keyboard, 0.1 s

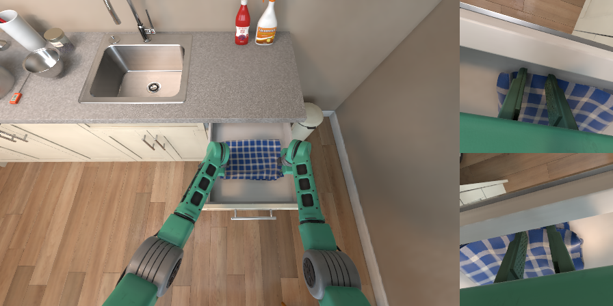R 263 835 243, 0 100 2, 0 2 -100, 30. L -47 838 233, 0 100 0, 0 0 100, 29. Base. Head 0 69. Camera 849, 0 93 36, 100 0 0

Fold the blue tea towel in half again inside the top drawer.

R> a2 r1 w1 L> a2
